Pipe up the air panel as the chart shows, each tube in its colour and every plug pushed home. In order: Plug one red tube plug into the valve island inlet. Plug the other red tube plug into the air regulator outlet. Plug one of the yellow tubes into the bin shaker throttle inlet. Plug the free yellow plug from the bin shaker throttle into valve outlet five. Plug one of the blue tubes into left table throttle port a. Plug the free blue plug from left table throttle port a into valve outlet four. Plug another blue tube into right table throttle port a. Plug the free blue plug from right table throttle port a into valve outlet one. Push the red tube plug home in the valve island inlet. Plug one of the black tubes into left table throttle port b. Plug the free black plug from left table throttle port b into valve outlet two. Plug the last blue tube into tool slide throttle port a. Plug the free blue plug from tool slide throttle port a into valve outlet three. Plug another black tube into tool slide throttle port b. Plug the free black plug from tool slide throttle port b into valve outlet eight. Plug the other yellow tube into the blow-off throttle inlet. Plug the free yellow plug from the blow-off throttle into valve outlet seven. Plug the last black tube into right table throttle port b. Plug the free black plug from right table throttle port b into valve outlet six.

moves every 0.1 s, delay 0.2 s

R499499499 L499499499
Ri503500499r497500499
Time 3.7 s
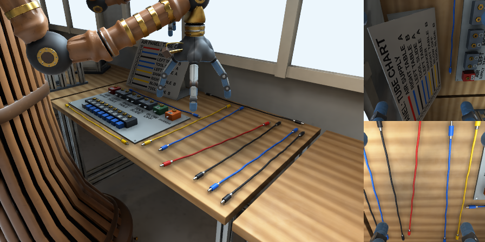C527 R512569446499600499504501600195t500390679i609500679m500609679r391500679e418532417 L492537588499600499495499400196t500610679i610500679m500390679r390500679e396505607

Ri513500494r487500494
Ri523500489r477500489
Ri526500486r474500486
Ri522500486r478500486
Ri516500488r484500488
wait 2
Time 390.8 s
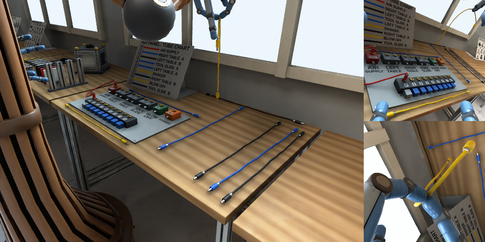C527 R538516501541587527413527542000t500491665i623500675m499510665r385500677e486507395 L337564543598498518504405468196t500610679i610500679m500391679r391500679e287495455

R497502486503513504500e496498490
R496502486503513504500e498495488
R496502485503513504500
R497503484503513504500e494498489
R496503485503513504500e497493486
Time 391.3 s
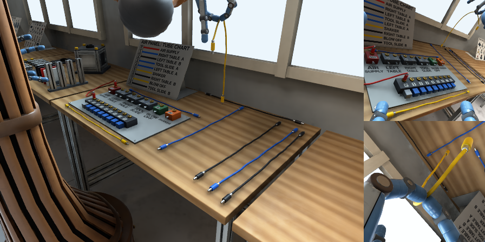C527 R538518493540589523425517564000t500491665i623500675m499510665r385500677e485504389 L337564543598498518504405468196t500610679i610500679m500391679r391500679e287495455

R496503485502513504500
R495504485502513504500e494498490
R494504486503513504500e495493486
R493504486503513504500e493497489
R493504487503513504500e493498491
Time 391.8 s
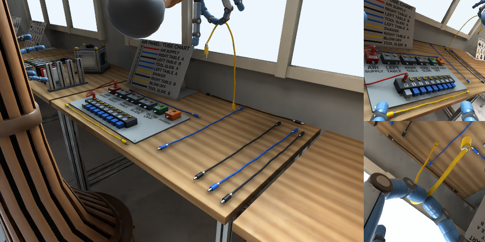C527 R536520484538591518443508581000t500491665i623500675m499510665r385500677e481504383 L337564543598498518504405468196t500610679i610500679m500391679r391500679e287495455

R493505488503513504500e496495490
R494505489502513504500
R494506490502513504500e490506499
R494506492503514504500e492502497
R493506493503514504500e496496493
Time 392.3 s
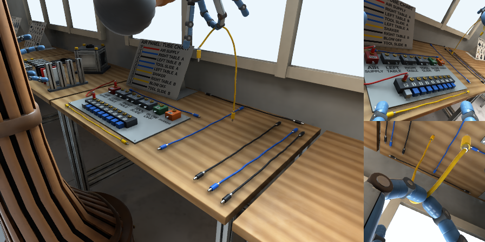C527 R532523476536592514465500594000t500491665i623500675m499510665r385500677e477502377 L337564543598498518504405468196t500610679i610500679m500391679r391500679e287495455

R493508494503513504500e495500495
R493511496503513504500e493501495
R492514497503513504500e493499494
R490516497503513504500
R490517498503512504500
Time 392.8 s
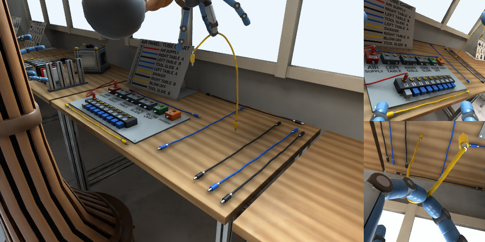C527 R529528472532594511490491599000t500491665i623500675m500510665r385500677e472503375 L337564543598498518504405468196t500610679i610500679m500391679r391500679e287495455

R493510499502507502500
hold
R499499501500500500500
hold
hold
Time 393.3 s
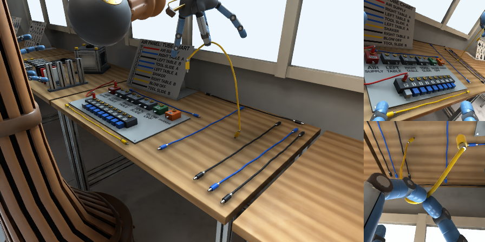C527 R525535470530595510507487599000t500491665i623500675m500510665r385500677e466506375 L337564543598498518504405468196t500610679i610500679m500391679r391500679e287495455

hold
hold
R500499502
hold
R500500501
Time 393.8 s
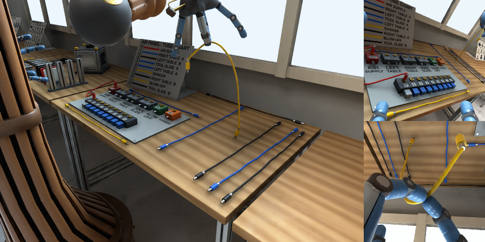C527 R525535470530595510507487599000t500491665i623500675m500510665r385500677e466506375 L337564543598498518504405468196t500610679i610500679m500391679r391500679e287495455

hold
hold
R499499501
hold
Re503498498
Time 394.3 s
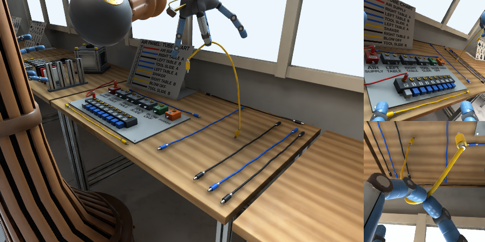C527 R526535471530595510507487599000t500491665i623500675m500510665r385500677e466506375 L337564543598498518504405468196t500610679i610500679m500391679r391500679e287495455

R495505501501503501500
R490514501501507503500
R484520502501509504500
R480521505501508504500
R477522508501506505500
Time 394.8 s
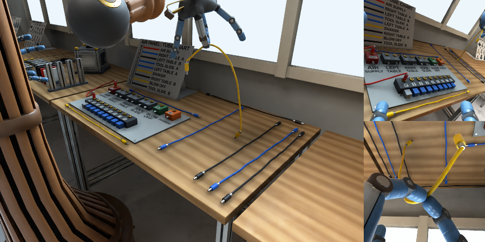C527 R524538471528595510512486598000t500491665i623500675m500510665r385500677e464508375 L337564543598498518504405468196t500610679i610500679m500391679r391500679e287495455

R475523510500506505500
R474523511500506505500
R474523512500506505500
R474522513500505505500
R473521513500504505500e492507507
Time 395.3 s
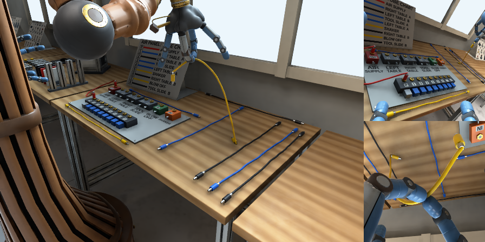C527 R511550475521597508526486595000t500491665i623500675m500510665r385500677e456514379 L337564543598498518504405468196t500610679i610500679m500391679r391500679e287495455

R473521514499504504500
R472522515499503504500
R471522517499503505500
R470521518499502505500e496509514
R471520519498502504500
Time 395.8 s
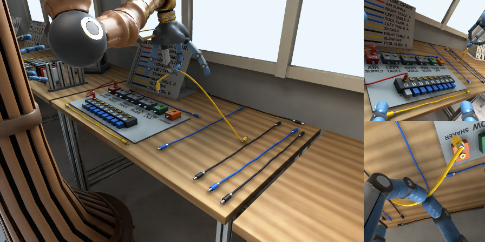C527 R496563482514599506535489593000t500491665i623500675m500510665r385500677e451519384 L337564543598498518504405468196t500610679i610500679m500391679r391500679e287495455

R472519519498502504500
R473517517499503505500e496507514
R473515515499502505500
R473513515499501503500
R472512516499501502500
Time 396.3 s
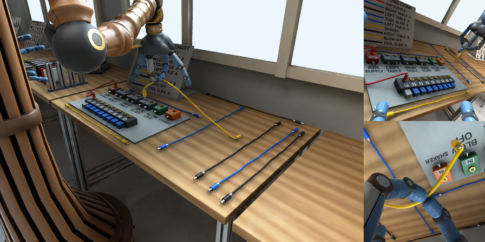C527 R481574491506600503540495591000t500491665i623500675m500510665r385500677e448524392 L337564543598498518504405468196t500610679i610500679m500391679r391500679e287495455

R471510515
R470509515499500502500
R471508514e499505511
R473507513
R476507511499500502500
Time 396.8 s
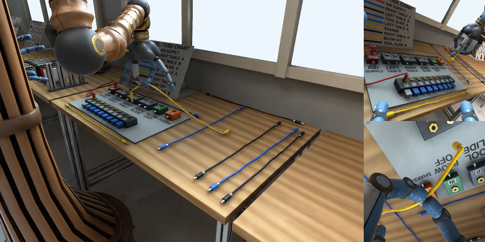C527 R465580500502600501542498591000t500491665i623500675m500510665r385500677e445527398 L337564543598498518504405468196t500610679i610500679m500391679r391500679e287495455

R478506510
R480505509
R484504507500499501500
R486504505
R487504505
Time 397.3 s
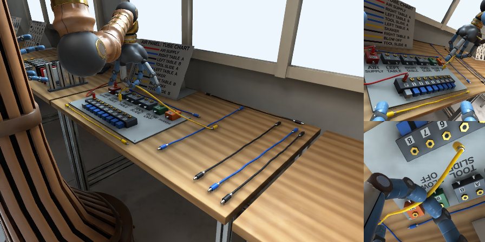C527 R452584506501600500542500591000t500491665i623500675m500510665r385500677e444530404 L337564543598498518504405468196t500610679i610500679m500391679r391500679e287495455

R489503505
R491502504
R494501503e502500502
R496500501
R498500500
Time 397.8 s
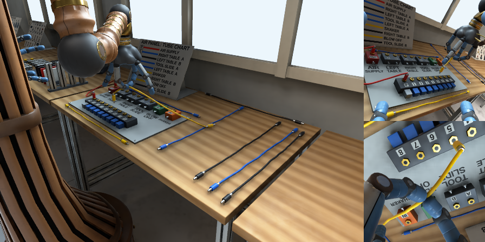C527 R445586508500600500541500591000t500491665i623500675m500510665r385500677e443531406 L337564543598498518504405468196t500610679i610500679m500391679r391500679e287495455

hold
hold
hold
hold
R501500500
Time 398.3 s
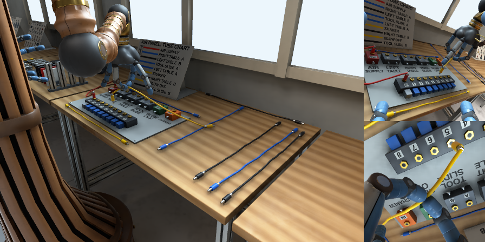C527 R444586509500600500541500591000t500491665i623500675m500510665r385500677e444531406 L337564543598498518504405468196t500610679i610500679m500391679r391500679e287495455

hold
R501500499
hold
R500500500
hold
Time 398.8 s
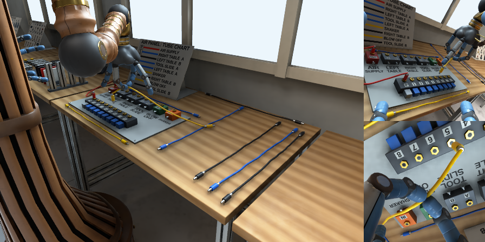C527 R444586508500600500541500591000t500491665i623500675m500510665r385500677e444531406 L337564543598498518504405468196t500610679i610500679m500391679r391500679e287495455

hold
hold
hold
hold
hold
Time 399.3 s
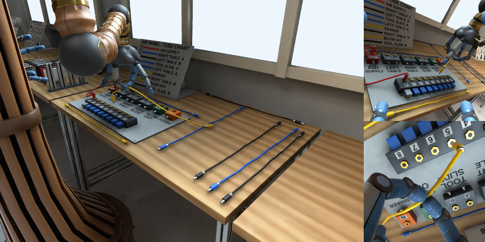C527 R444586508500600500541500591000t500491665i623500675m500510665r385500677e444531406 L337564543598498518504405468196t500610679i610500679m500391679r391500679e287495455

R500501500
R501502501t500509493i507500496m500487491r499500500
R501503501m500486490
R500504501t500509492i506500496
R500505501r501500500
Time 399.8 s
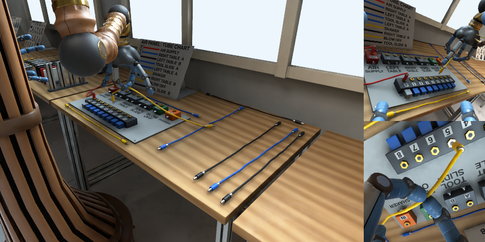C527 R445586508500600500541500591000t500491665i623500675m500510665r385500677e444531406 L337564543598498518504405468196t500610679i610500679m500391679r391500679e287495455

R501505501
R501504501
R500504501
R500504501
R500504501
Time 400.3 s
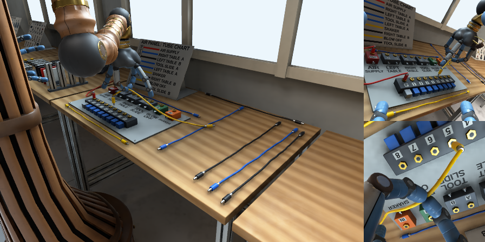C527 R445589509500600500541500591000t500491665i625500674m500509665r385500677e443531406 L337564543598498518504405468196t500610679i610500679m500391679r391500679e287495455

R500503501
R501502500
R501501500
hold
hold
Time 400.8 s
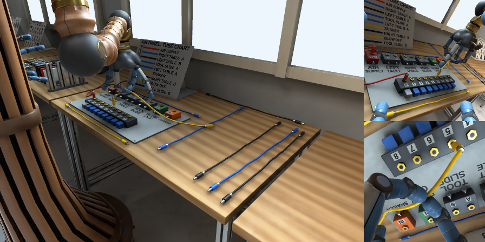C527 R445591509500600500541500591000t500491665i625500674m500509665r385500677e443531407 L337564543598498518504405468196t500610679i610500679m500391679r391500679e287495455

hold
hold
R500500500
Ri503500498
hold
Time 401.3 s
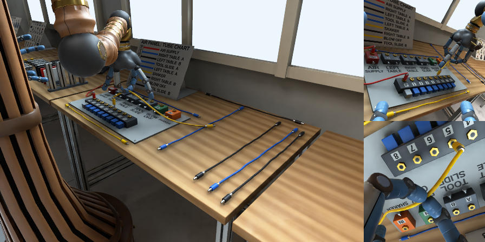C527 R445591509500600500541500591000t500491665i625500674m500509665r385500677e443531407 L337564543598498518504405468196t500610679i610500679m500391679r391500679e287495455

hold
hold
Ri503500498
hold
hold
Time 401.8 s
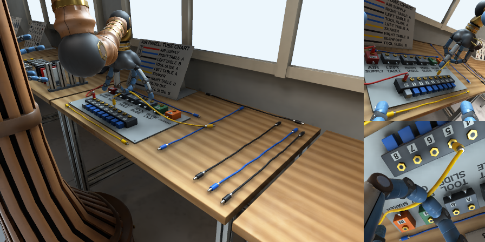C527 R445591509500600500541500591000t500491665i624500674m500509665r385500677e443531406 L337564543598498518504405468196t500610679i610500679m500391679r391500679e287495455

hold
Ri503500498
hold
hold
Ri503500498
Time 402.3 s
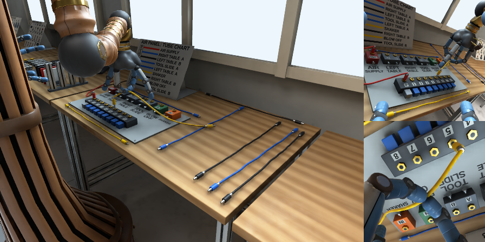C527 R445591509500600500541500591000t500491665i623500675m500509665r385500677e443531406 L337564543598498518504405468196t500610679i610500679m500391679r391500679e287495455

R500501500
R501502500
R501502500i503500498
hold
R500502500i503500498
R500502500i503500498
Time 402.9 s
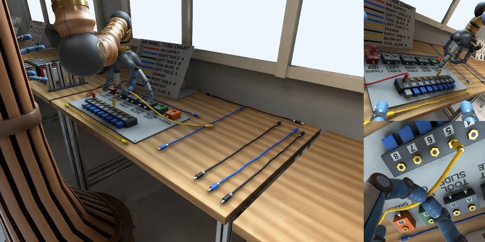C527 R445592509500600500541500591000t500491665i622500675m500509665r385500677e443531406 L337564543598498518504405468196t500610679i610500679m500391679r391500679e287495455

R500502500
R500502500i503500498
R500502500i503500498
R501502500
R501502500i503500498
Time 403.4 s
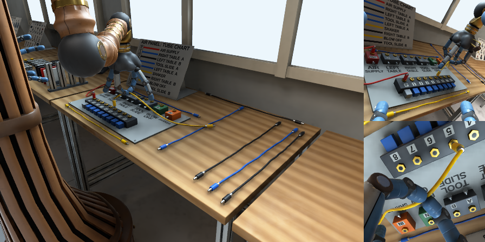C527 R445593509500600500541500591000t500491665i620500676m500509665r385500677e443531406 L337564543598498518504405468196t500610679i610500679m500391679r391500679e287495455

Ri503500499
hold
hold
R501500500i503500498
hold
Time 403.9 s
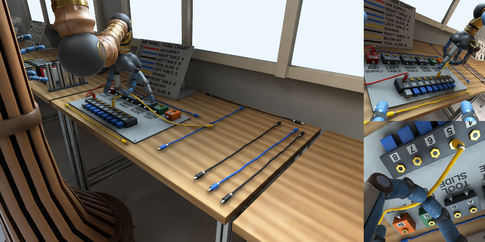C527 R445593509500600500541500591000t500491665i620500677m500509665r385500677e443531406 L337564543598498518504405468196t500610679i610500679m500391679r391500679e287495455

R501500500i502500498
R501500501i501500499
R501499501i499500500
Ri497500502
Ri496500502
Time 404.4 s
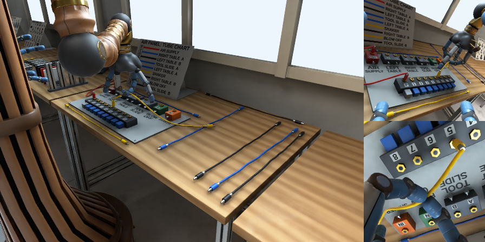C527 R445593509500600500541500591000t500491665i623500674m500509665r385500677e443531406 L337564543598498518504405468196t500610679i610500679m500391679r391500679e287495455

hold
R501499501i499500500
Ri499500500
Ri498500500
Ri497500501m500486490
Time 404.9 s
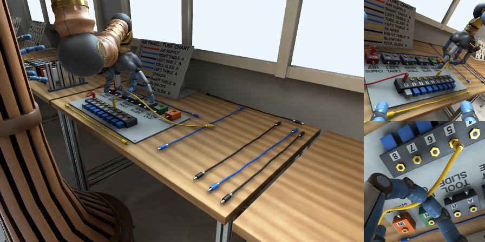C527 R446593509500600500541500591000t500491665i619500676m500509665r385500677e443531407 L337564543598498518504405468196t500610679i610500679m500391679r391500679e287495455

Ri497500501
Ri496500502
hold
Ri497500501
hold
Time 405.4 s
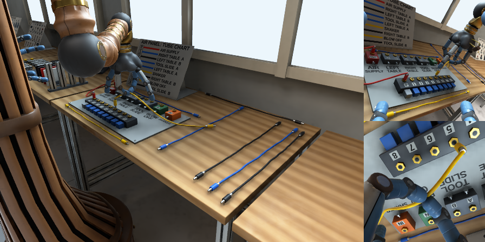C527 R446593510500600500541500591000t500491665i615500677m500509665r385500677e443531407 L337564543598498518504405468196t500610679i610500679m500391679r391500679e287495455

hold
Ri498500500
hold
Ri497500501
Ri496500501
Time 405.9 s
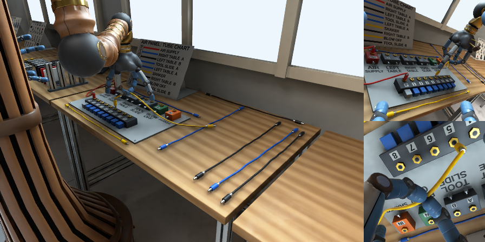C527 R446593510500600500541500591000t500491665i612500678m500509665r385500677e443531407 L337564543598498518504405468196t500610679i610500679m500391679r391500679e287495455

R500499500i496500501
hold
R500499500i497500501
R500499500i497500501
R499499500
R499499500i498500500
R500499499i498500500
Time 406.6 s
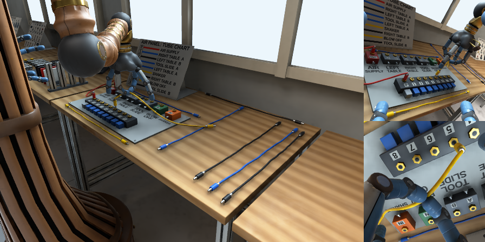C527 R445593510500600500541500591000t500491665i605500680m500509665r385500677e443531407 L337564543598498518504405468196t500610679i610500679m500391679r391500679e287495455

R500499499i498500500
R500499500i498500500
R500498500i497500500
hold
Ri497500500
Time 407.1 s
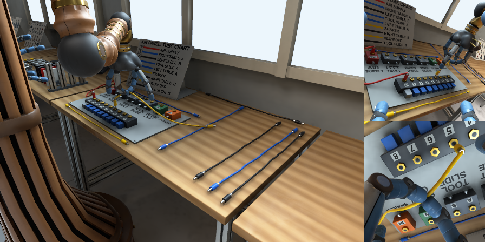C527 R445592509500600500541500591000t500491665i602500680m500509665r385500677e443531406 L337564543598498518504405468196t500610679i610500679m500391679r391500679e287495455

R500500500i497500500
Ri497500500
Ri497500500
R500500500i497500500
Ri497500500
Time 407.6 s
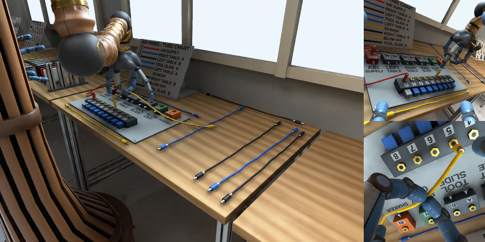C527 R445592509500600500541500591000t500491665i597500680m500509665r385500677e443531406 L337564543598498518504405468196t500610679i610500679m500391679r391500679e287495455

Ri497500500
Ri496500500
Ri496500500
Ri496500500
Ri496500500
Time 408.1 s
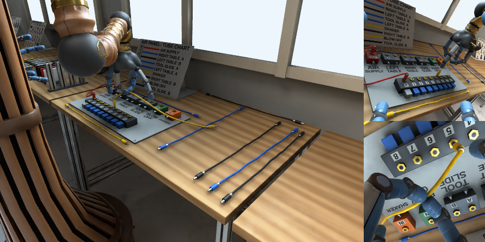C527 R445592509500600500541500591000t500491665i592500680m500509665r385500677e443531406 L337564543598498518504405468196t500610679i610500679m500391679r391500679e287495455

Ri496500500
Ri496500500
hold
Ri497500499
Ri497500499
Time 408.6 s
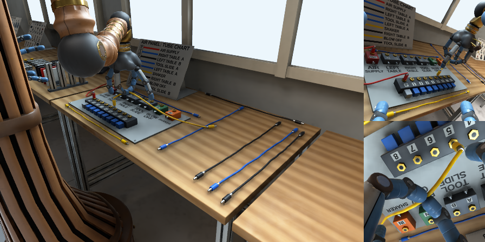C527 R445592509500600500541500591000t500491665i587500680m500509665r385500677e443531406 L337564543598498518504405468196t500610679i610500679m500391679r391500679e287495455

Ri497500499
Ri497500499
Ri497500499
hold
Ri499500500
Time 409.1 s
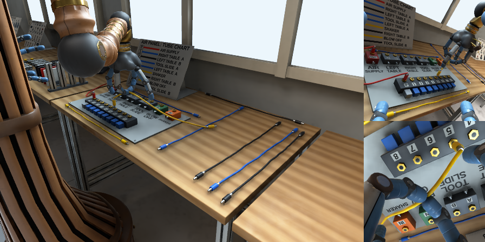C527 R445592509500600500541500591000t500491665i582500679m500509665r385500677e443531406 L337564543598498518504405468196t500610679i610500679m500391679r391500679e287495455

hold
hold
hold
R500504500
R500508501
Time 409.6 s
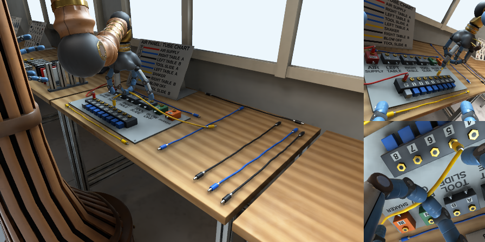C527 R445592509500600500541500591000t500491665i580500679m500509665r385500677e443531406 L337564543598498518504405468196t500610679i610500679m500391679r391500679e287495455

hold
hold
hold
hold
hold
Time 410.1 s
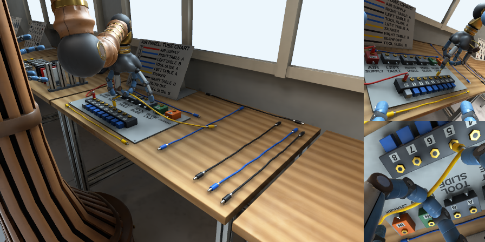C527 R445594509500600500541500591000t500491665i580500679m500509665r385500677e443531406 L337564543598498518504405468196t500610679i610500679m500391679r391500679e287495455

R501500500
R501499500
hold
hold
R500499500
